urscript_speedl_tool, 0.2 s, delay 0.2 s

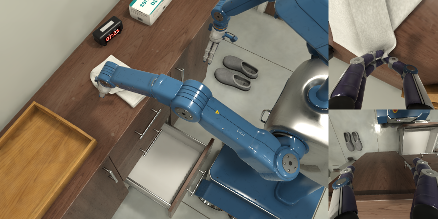R 203 1154 863, 0 100 0, -54 1 -84, 126, tips 0 -75 146, 12 74 147, -12 74 147. L -275 1121 655, -32 89 32, -16 29 -94, 0, tips 0 9 146, 12 -7 147, -12 -6 148. Camera 1955, -2 90 44, 100 2 0

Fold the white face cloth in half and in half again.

speedl(in_tool([0.000, 0.000, 0.000, 0.00, 0.00, 0.00]), a=5) # right
rq_move(0) # right
set_thumb([0.000, 0.000, 0.000]) # right
set_index([0.000, 0.000, 0.000]) # right
set_middle([0.000, 0.000, 0.000]) # right
speedl(in_tool([-0.064, -0.123, -0.032, 0.10, -0.46, -0.04]), a=5) # left
rq_move(255) # left
set_thumb([0.000, 0.000, 0.000]) # left
set_index([0.000, 0.000, 0.000]) # left
set_middle([0.000, 0.000, 0.000]) # left
